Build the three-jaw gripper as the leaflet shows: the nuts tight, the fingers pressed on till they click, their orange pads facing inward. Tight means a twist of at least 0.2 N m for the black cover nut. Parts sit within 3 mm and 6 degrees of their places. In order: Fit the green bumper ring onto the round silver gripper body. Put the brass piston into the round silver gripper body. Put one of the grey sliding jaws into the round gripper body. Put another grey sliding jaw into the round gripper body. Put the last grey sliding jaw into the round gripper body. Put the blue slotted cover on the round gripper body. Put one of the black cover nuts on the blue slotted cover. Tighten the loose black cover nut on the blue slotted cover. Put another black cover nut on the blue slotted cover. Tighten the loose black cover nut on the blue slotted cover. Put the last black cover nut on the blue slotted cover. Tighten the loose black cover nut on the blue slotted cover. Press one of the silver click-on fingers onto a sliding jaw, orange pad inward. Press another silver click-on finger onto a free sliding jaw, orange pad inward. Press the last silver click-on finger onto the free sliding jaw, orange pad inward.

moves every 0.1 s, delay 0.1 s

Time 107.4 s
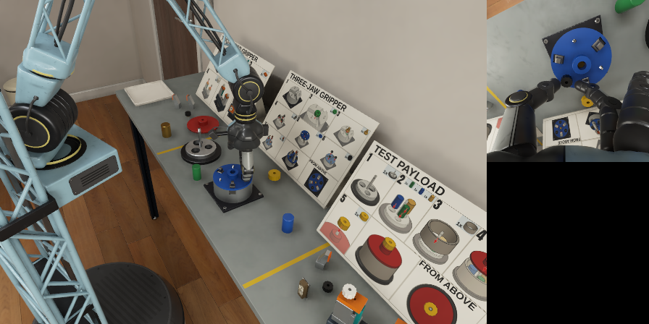C537 R503671462500600499478501597025t500474676i530619662m500523678r470624657e435510448

R499500500500449500500
R499500500500449500500i500506495e502502484
R500500499500453500500t500503500m500496500
R500502500500460500500t500505500m500495500
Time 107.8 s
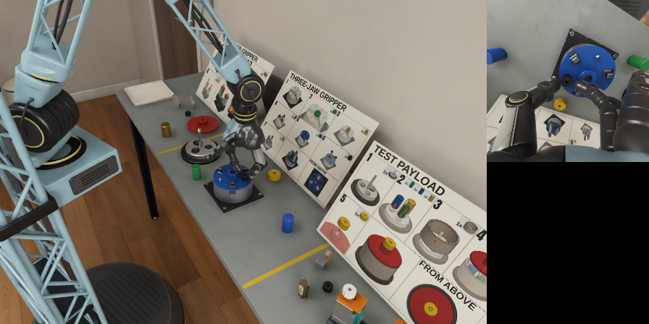C537 R503671461500600499417500556025t500474676i530618663m500523678r470624657e435510441

R500503500500473500500i500503497m500495500
R500503500t500505500m500495500
R500502501500507500500t500505500
R500501501500524500500t500503499m500495498r500499501
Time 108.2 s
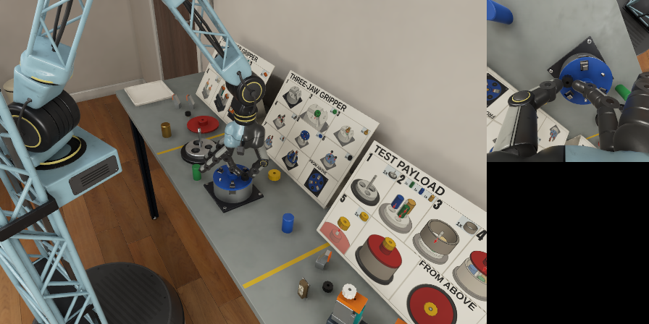C537 R503672461500600499402500518015t500479676i530622659m500518678r470624657e437511437

R500501501500538500500t500503498i500500499m500493497r500495504
R500501501500548500500t500505498i500499501m500491497r500494505
R500501500500553500500i500499501m500492498r500494505
R500501500500554500500m500493498r500495504
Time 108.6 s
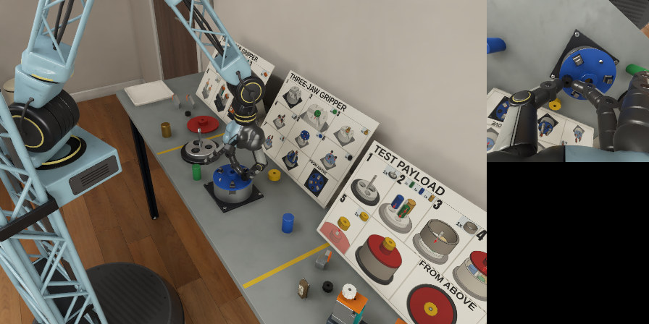C537 R503672461500600499421500561013t500480675i530619662m500516677r470621660e436511442

R500501500500554500500r500495504
R500501500500555500500
R499501500500555500500i500499501
R499501500500554500500
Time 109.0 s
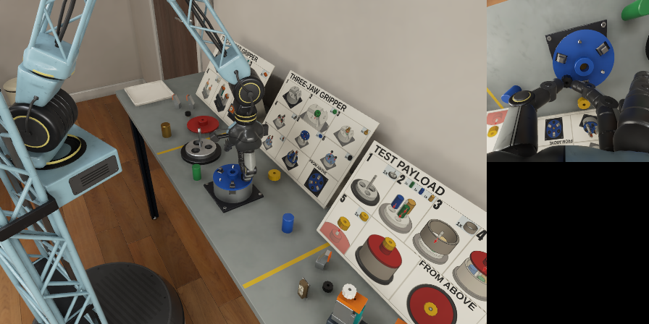C537 R503672461500600499485501599013t500480676i530619662m500516678r470615665e435510450

R499502500500554500500
R499502500500554500500
R499502500500554500500
R499502501500555500500
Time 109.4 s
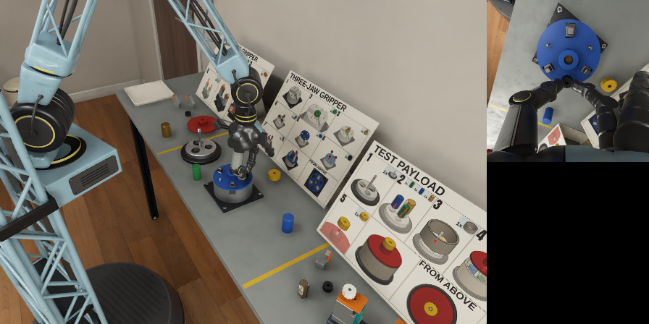C537 R504672461500600500558500582012t500480675i530618663m500516678r470614665e435510458

R499502501500555500500
R499502501500554500500
R499502501500554500500
R499502501500554500500
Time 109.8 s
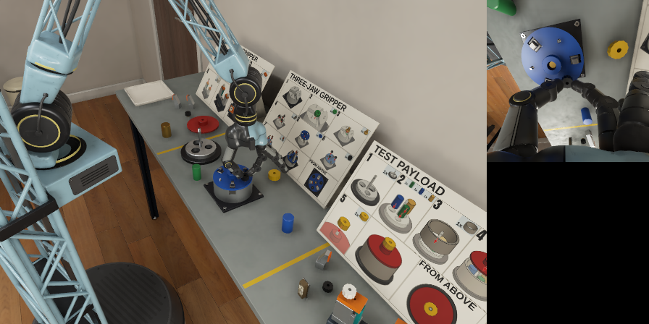C537 R504672461500600500598500518012t500481675i530618663m500516678r470614665e434511466

R499502501500554500500
R499502501500554500500
R499502501500555500500
R499502501500555500500
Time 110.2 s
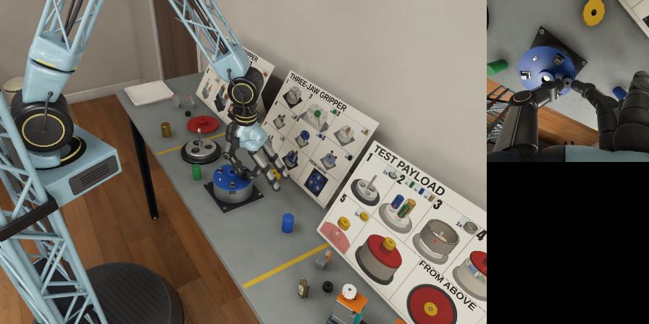C537 R504672461500600500584500445012t500481675i530618663m500516678r470614665e433512475

R499502501500554500500
R499502501500554500500
R499502501499554500500
R499502501499554500500
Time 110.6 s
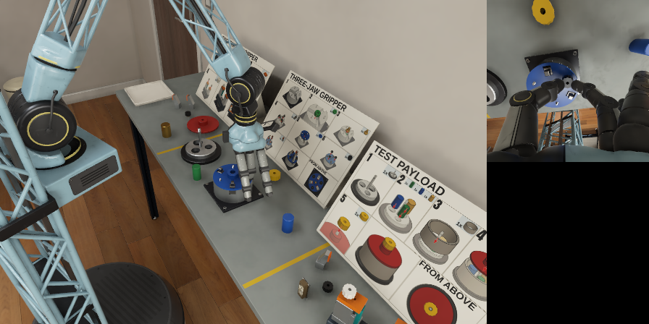C537 R503672461500600500522500402011t500481675i530618663m500516678r470614665e432514485

R499503501500554500500
R499503500500554500500
R499502500500553500500
R500502500499552500500
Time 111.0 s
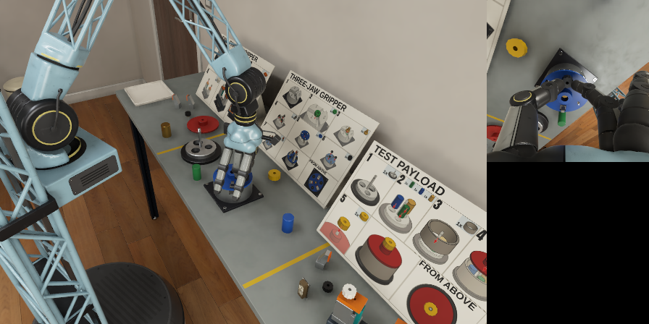C537 R503672461500600500448500414011t500481675i530618663m500516677r470614665e432519496

R500502500499547500500
R500503500500540500500
R500503499500525500500
R500502499500511500500
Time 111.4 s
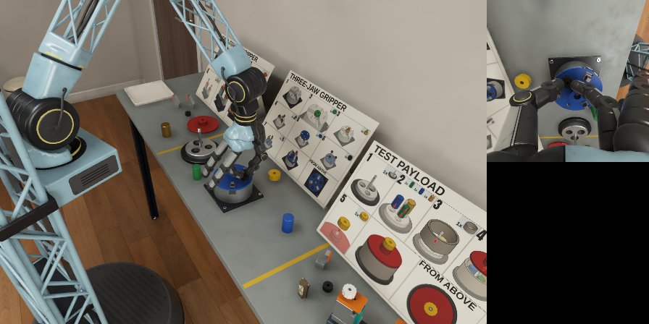C537 R503672461500600500407500464011t500481675i530618663m500515677r470614665e431524506

hold
hold
R500500499t500503499m500495499
R500498499500498500500t500501500m500498500
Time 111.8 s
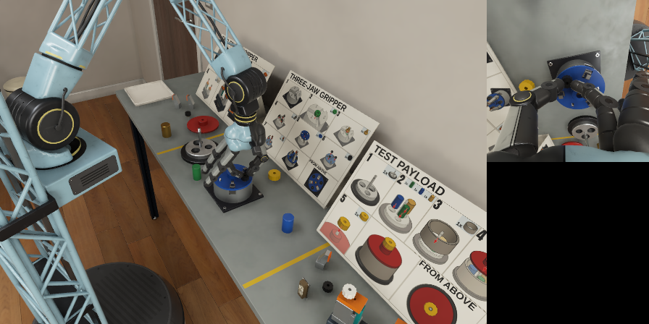C537 R503672461500600500404500473011t500481675i530618663m500515677r470614665e431525508

R500498499500486500500t500499500m500501500
R500499500500471500500e499492488
R500500501500459500500t500498500m500503500
R500500501500453500500t500498500
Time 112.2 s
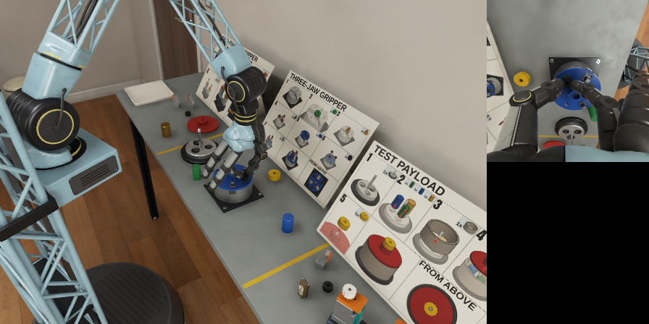C537 R503671461500600500415500447011t500481675i530618663m500515677r470614665e431523505

R501499500500449500500t500496500m500503500
R501499500500448500500t500495500m500504500
R501499501500447500500t500497500i500503498m500505500r500505497
R500500500500447500500t500498501i500504496r500507494
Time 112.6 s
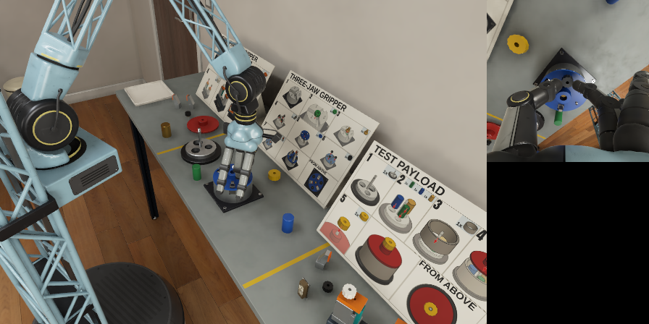C537 R503671461500600499472499404019t500477675i530618663m500519677r470614665e431518494

R500499500501447501500i500505495m500503501r500508494
R500499500501447501500r500506495
R500500500500447500500i500505496
R500500500500447500500i500508493
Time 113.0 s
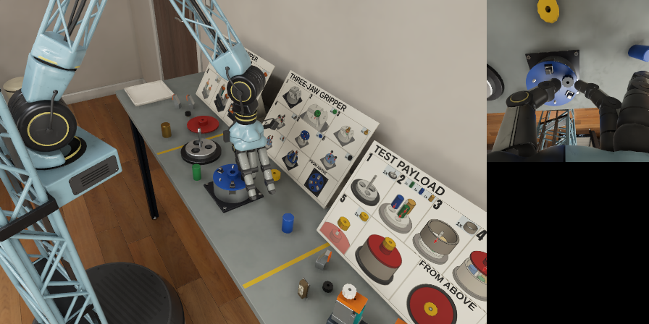C537 R503671461500600499539500408024t500475676i530618662m500523678r470623658e432514483

R500500500501447500500i500505496r500501499
R500499501501448501500i500503497
R500499500500448500500
R500500501500447500500
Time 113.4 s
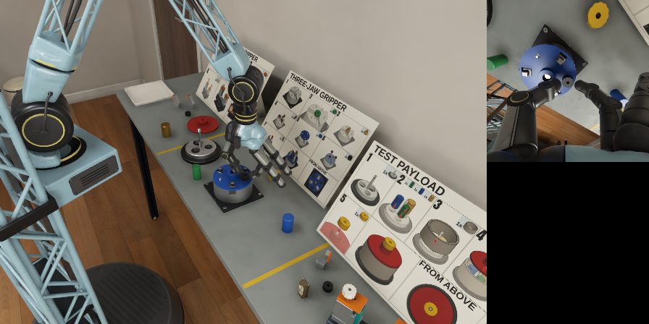C537 R503671461500600499595500469024t500475676i530624658m500523678r470625657e433511473

R500500500500447500500
R500500500501447501500
R500499501501448501500
R500500501500449500500
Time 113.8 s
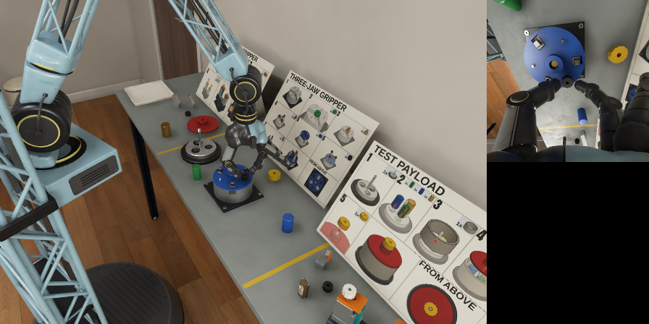C537 R503671461500600500590501544024t500475676i530624657m500523678r470625657e433510465

R500500500500450500500
R499500500500450500500
R500500500501450500500
R500500500501449500500
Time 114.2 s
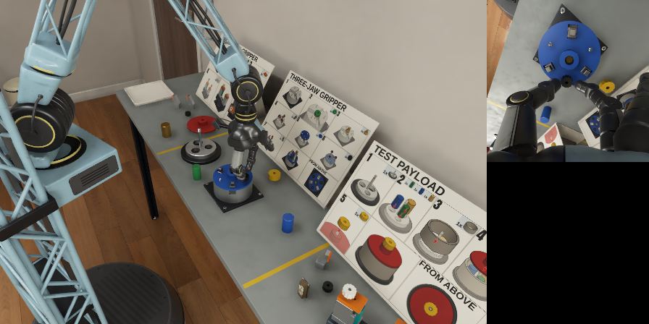C537 R503671462500600499537501593024t500475676i530624657m500523678r470625657e434509457

R500500500500449500500
R500500500500449500500
R499500500500450500500
R499499499500450500500
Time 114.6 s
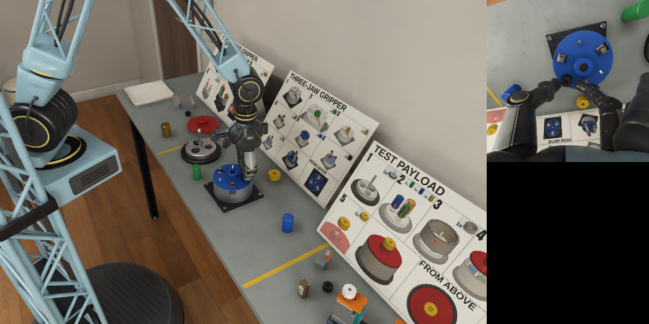C537 R503671462500600499465500594024t500475676i530624657m500523678r470625657e435510449

R500500500500450500500
R500500500500450500500t500502500m500499500
R500501500500454500500t500505500m500495500
R500502500500460500500t500506500e503503487
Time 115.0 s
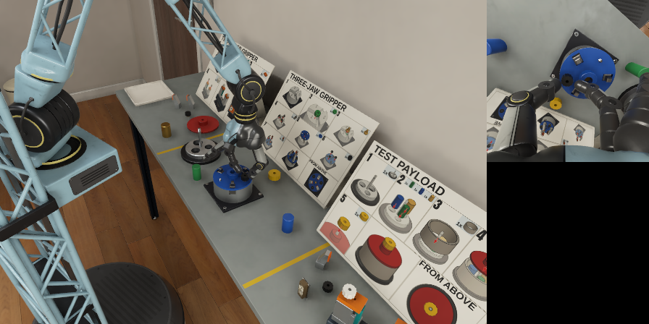C537 R503671461500600499412500547023t500476676i530624657m500522678r470625657e436510441

R500503500500475500500t500506500m500495500
R500504500t500502499m500497499
R499503500500510500500t500505498i500497503m500492497r500497503
R499502500500527500500i500494505r500494505
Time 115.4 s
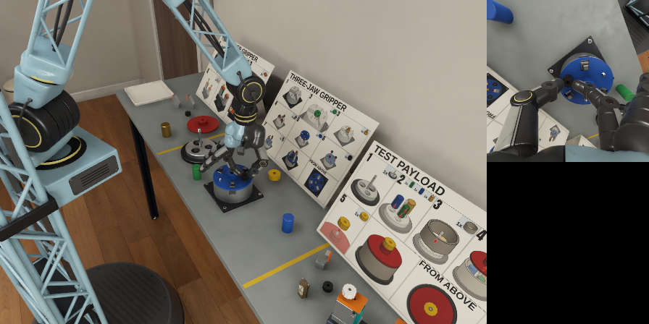C537 R503672461500600499402500519013t500481676i530624657m500518678r470625657e437511437

R500502501500541500500i500494505m500494498
R499502500500550500500r500496503
R499501500500554501500i500495504r500495504
R499502500500555501500r500495504
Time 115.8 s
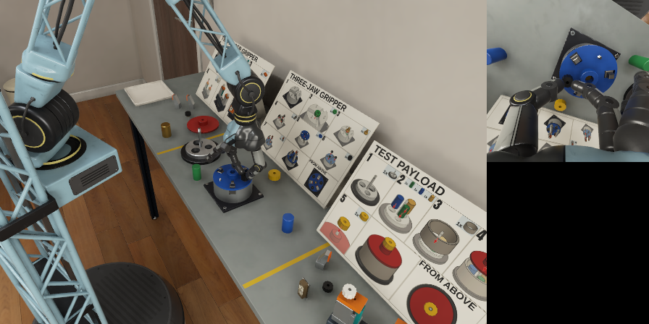C537 R503672461500600499429501571011t500481675i530619662m500516677r470618662e436510443

R499502500500554500500i500496503
R499502501500554500500
R499502501500555500500
R499502500500555500500m500495499
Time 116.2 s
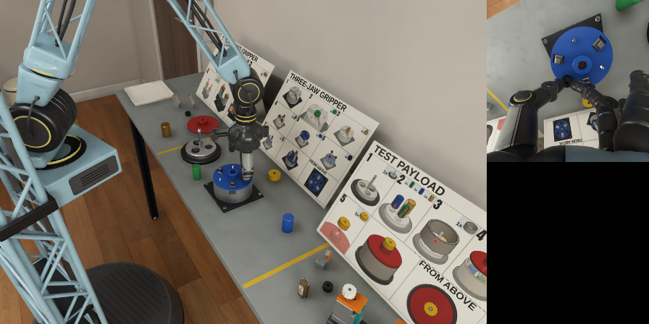C537 R504672461500600499498501600010t500481675i530614666m500515677r470614666e435510451

R499502500500554500500
R499502501500554500500
R499503501500555500500
R499503500500555500500
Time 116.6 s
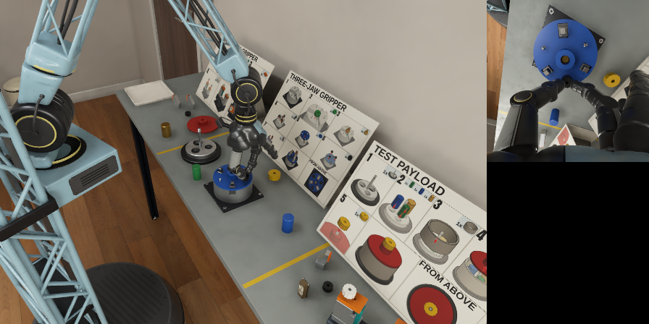C537 R504672461500600499561500579009t500482675i530614666m500515677r470614666e434510459

R499502500500554500500
R499503500500554500500
R499503501500555500500
R499503501500555500500
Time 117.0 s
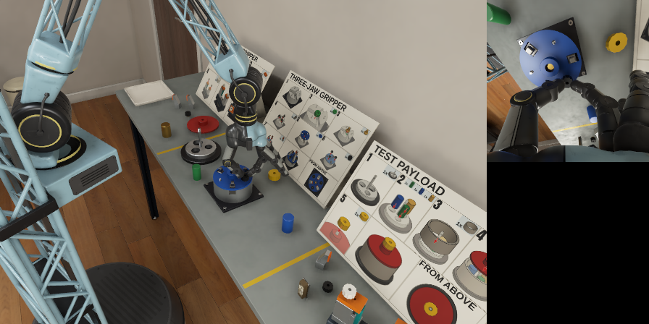C537 R504672461500600499600500505009t500483675i530614666m500515677r470614666e434511467

R499503501500554500500
R499503501500554500500
R499503501500555500500
R499503501500555500500
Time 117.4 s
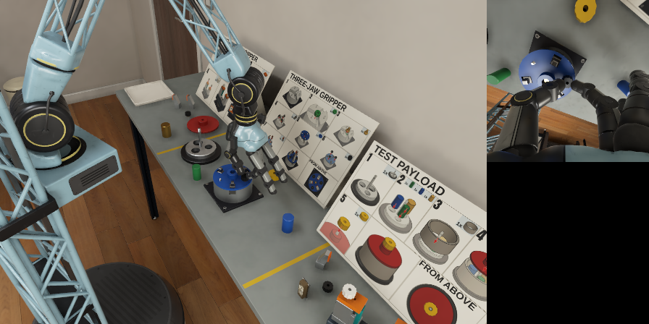C537 R504672461500600500576500435009t500483675i530614666m500515677r470614666e433512476

R499503501500554500500
R499503501500554500500e500510531
R499503501499554500500
R499503501499555500500
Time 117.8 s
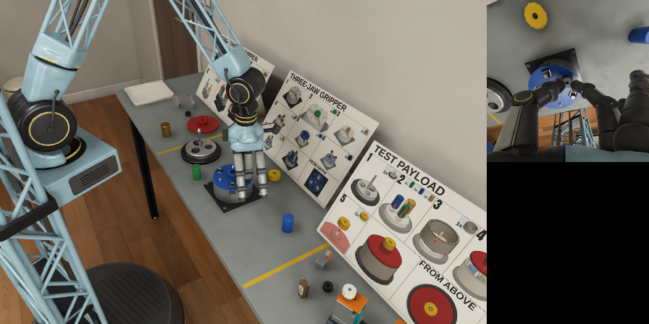C537 R503672461500600500509500400009t500483675i530614666m500515677r470614666e432515487

R499503501500555500500
R499503500500554500500
R499503500500553500500
R500503501499551500500
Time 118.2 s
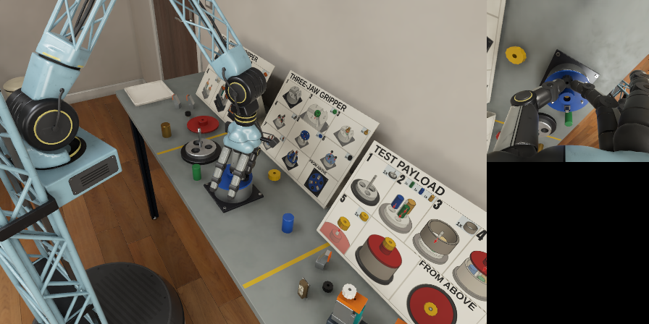C537 R503672461500600500438500422008t500483675i530614666m500515677r470614666e432520499

R500503500499546500500
R500503500499537500500
R500503500500522500500
R500503499500509500500
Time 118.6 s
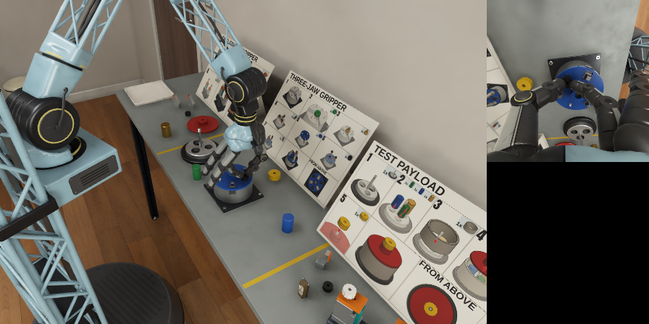C537 R503672461500600500405500470008t500483675i530614666m500514677r470614666e431526509

hold
hold
R500500500
R500498500500498500500t500499500i500503498m500499499r500503498
R500498499500486500500t500495501i500508494m500505501r500508494
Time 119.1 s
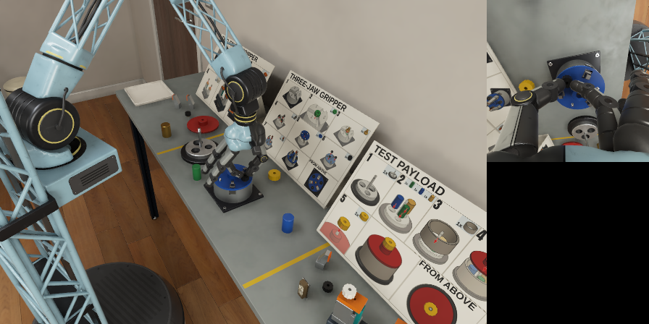C537 R503672461500600500404500473007t500483675i530614666m500514677r470614666e431526510

R500499499500472500500t500492501i500510492m500510502r500510492
R500499500500459500500
R501499501500452500500
R501499501500449500500
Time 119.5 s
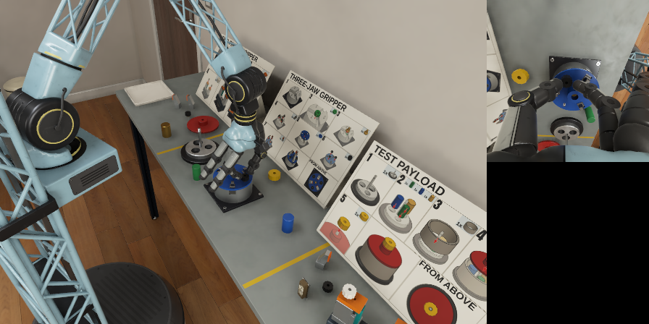C537 R503671461500600500420500440020t500477676i530623659m500521678r470623659e431523504

R501500500500448500500i500501499
R500500500501447500500t500499500
R500499500501447501500
R500499500500447500500
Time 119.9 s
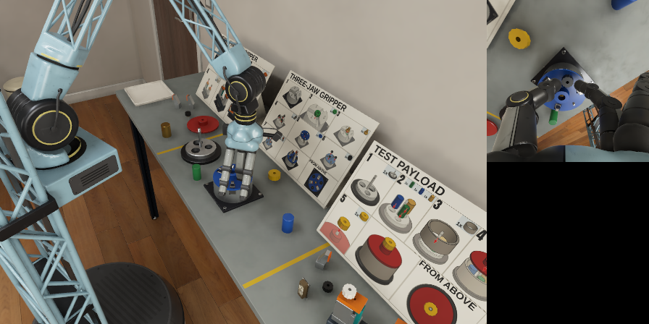C537 R503671461500600499473499404023t500475676i530624658m500522678r470623658e431517492

R500500501500447500500
R500500501500447500500i500502498
R501499500501448500500
R501499500501448500500
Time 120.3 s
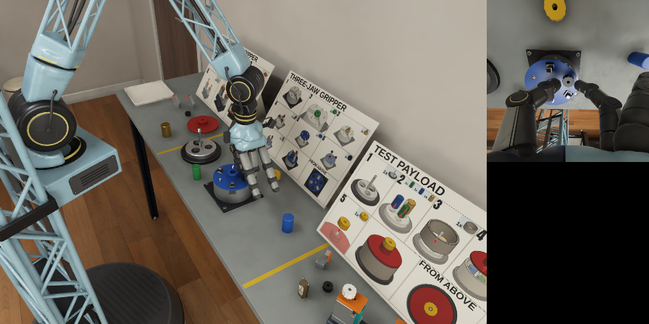C537 R503671461500600499556499417024t500475676i530623658m500522678r470624658e432513482

R500500500500447501500
R500500500500447500500
R500500500500447500500
R499499500500448500500
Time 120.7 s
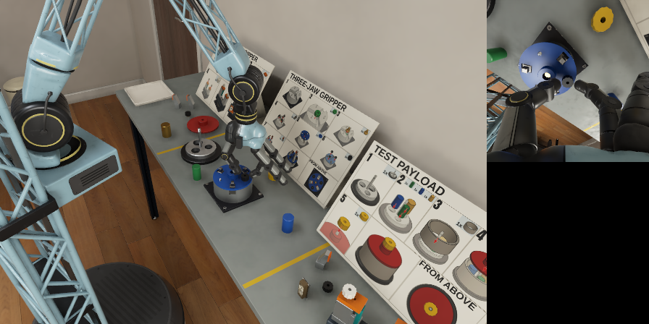C537 R504671461500600499598500479024t500475676i530623659m500522678r470624658e433511472

R500499501500448501500
R500500501500448501500
R500500500501448500500
R499500500501449500500
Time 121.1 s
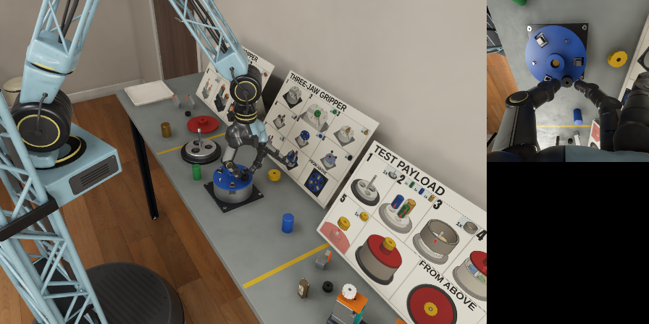C537 R504671461500600499586501552024t500475676i530623659m500522678r470624658e433510464

R499500500500450500500
R500500500500450500500e501500486
R500500500500449500500
R500500500500449500500
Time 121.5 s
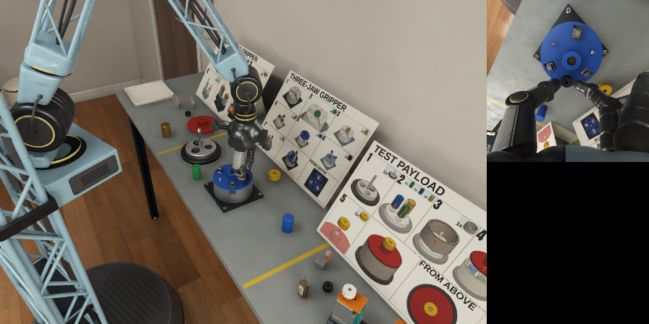C537 R503671462500600499529501596024t500475676i530623659m500522678r470624658e434509456

R500500500500450500500
R500500500500450501500
R500499500500449501500
R500500500500449500500
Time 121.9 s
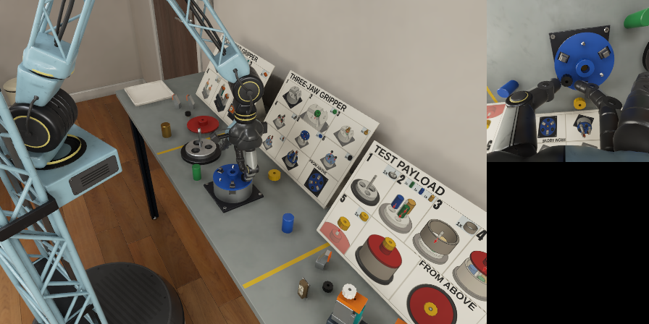C537 R503671461500600499465501594024t500475676i530623659m500522678r470624658e435510449

R499500500501450500500t500501500i500502498m500498500
R499501500501454500500t500505500m500495500
R500502499500461500500m500494500
R500504500500475500500t500505500m500494500
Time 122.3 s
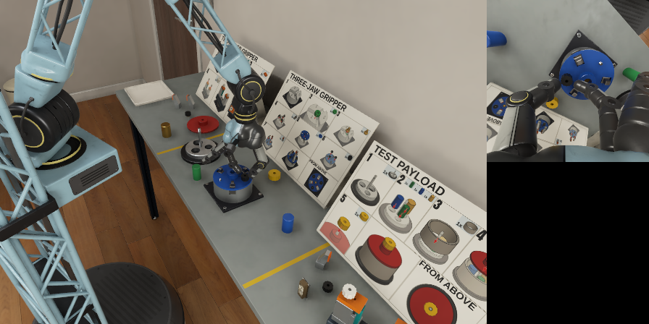C537 R503671461500600500408500540021t500476676i530622659m500521678r470624658e436510441

R500504501t500502500m500499500
R500503500500510500500t500504499i500502498m500494498
R500502500500527500500t500504498i500499500m500492497r500498501
R500502500500541500500t500505498i500498501r500497503
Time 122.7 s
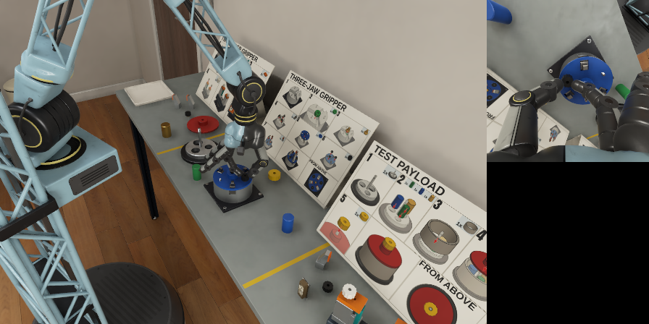C537 R503672461500600500403500523013t500480676i530622660m500516678r470624658e437511439

R500502500500550500500i500499501r500497503
R500502500500554500500t500504499
R500502500500555500500i500502498r500499501
R500502500500555500500
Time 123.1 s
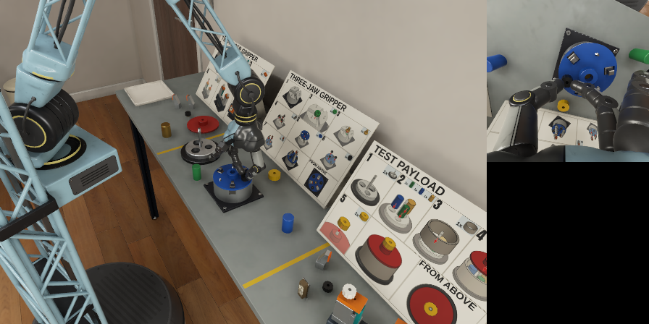C537 R503672461500600500436500577010t500481675i530617663m500515677r470619662e436510446

R499502500500555500500
R499502500500555500500i500497502
R499502500500554500500i500496503
R499502500500554501500
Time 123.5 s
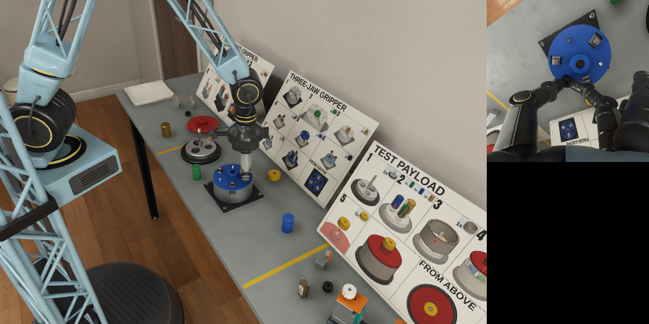C537 R504672461500600500508500600010t500481675i530617663m500514677r470618663e435510454

R499502500500555501500
R499502500500555500500
R499502500500554500500
R499503500500554500500
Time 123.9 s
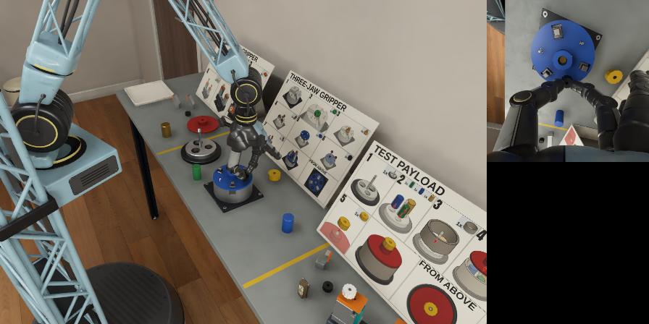C537 R504672461500600500575500566009t500482675i530614666m500514677r470618663e434510462

R499503500500555500500
R499502500499555500500
R499503500500554501500
R499503500500554500500
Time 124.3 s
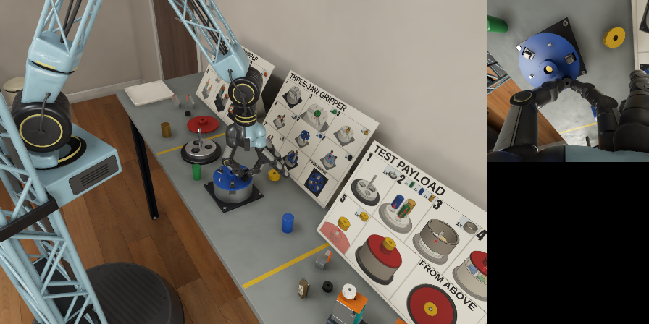C537 R504672461500600500600500505008t500483675i530614666m500514677r470618663e433511471

R498503500500555500500t500503499i500498501m500492497r500499501e499507528
R498503500499555500500t500504499i500496502m500491497r500498501
R498503501500554500500i500495503m500490497r500497502
R498503501500554500500t500505498i500496503m500490496r500498502
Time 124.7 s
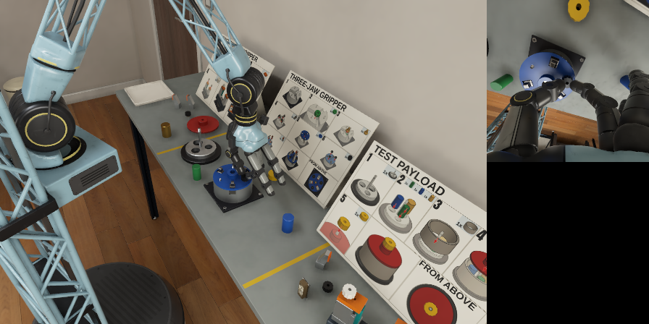C537 R504672461500600500569500427007t500483675i530611667m500513676r470617664e433513481

R498503501500555500500t500505498i500496503m500488496r500494504
R499504501500555501500t500505498i500495503m500488495r500493505
R499504501500554500500t500504499i500495503m500487495
R499504502500553500500t500504499i500495503m500486495r500494504
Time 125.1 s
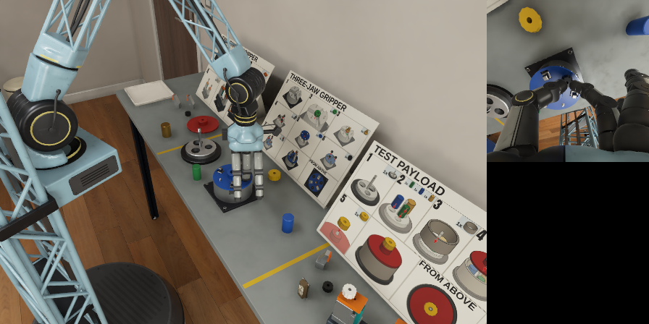C537 R503672461500600500499500400002t500487673i530606670m500512676r470611668e432517491

R499504502499552500500t500505498i500495503m500485494
R500504502499552500500t500506498i500495502m500484493r500496502
R500504501500551500500i500496502r500496502
R500504501500546500500t500505498i500496502m500485494r500496502
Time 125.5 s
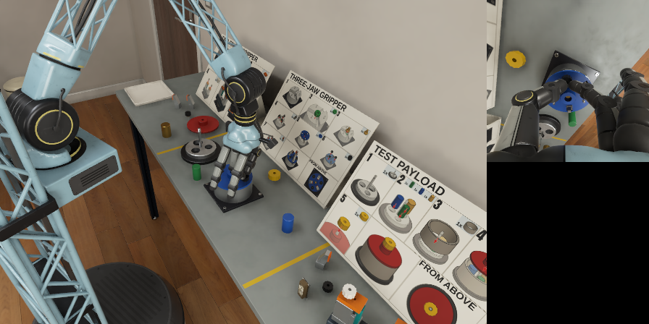C537 R503672461500600500439500421002t500487673i530601673m500512676r470606671e431522503

R501504501500539500500i500497502m500486494r500495503
R501504501499524500500i500497501r500495503
R501504500t500504499m500487495r500496502
Rm500488495
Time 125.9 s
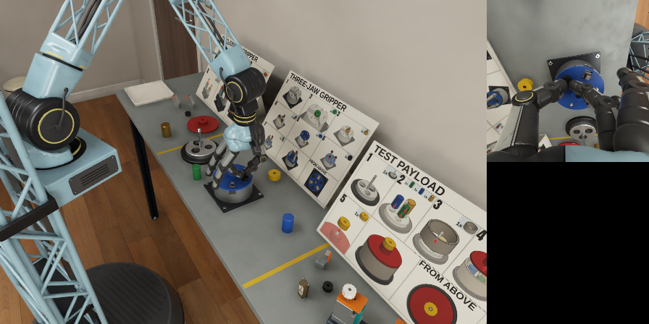C537 R503672461500600500404500471002t500487673i530596676m500512676r470600674e431527511

R501504499500501500500
R501503499
R501501499t500500499i500508496m500494497r500507496
R501498499500498500500t500493502i500517491m500504500r500516490
R501497499500486500500t500489503i500523486m500511502r500519488
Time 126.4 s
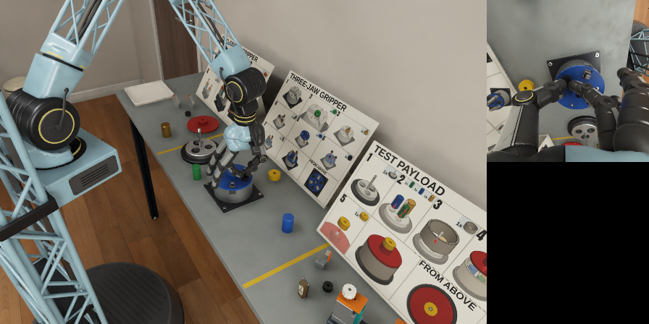C537 R503672461500600500404500472002t500486673i530599674m500511676r470601673e431527511

R501498500500472500500t500489502i500519487m500512502r500518487
R501499501500459500500t500493501i500514489r500513490
R500500501500452500500
R500499500500450500500m500501500e501486475
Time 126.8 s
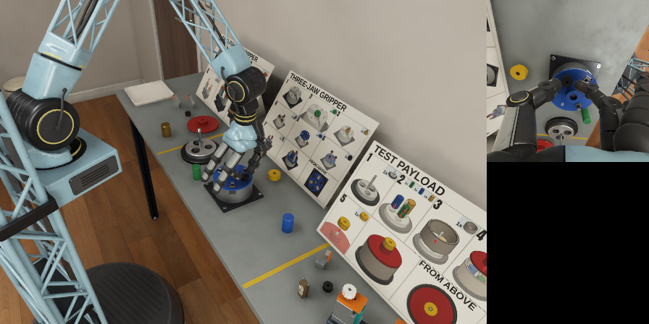C537 R503671461500600500425500433024t500476676i530622659m500523678r470622659e431523505

R500499500500449500500
R501499501500449500500r500501499
R501499500500448501500
R500500500500448501500
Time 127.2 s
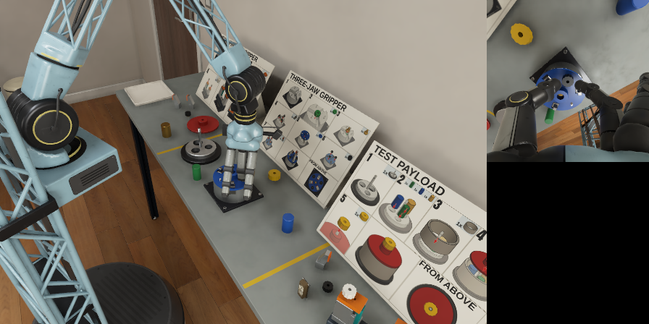C537 R503671461500600499490499401025t500475676i530624657m500523678r470624657e431518494

R500500501501447500500
R500500500501447500500
R500499499501447500500
R501500501500448500500
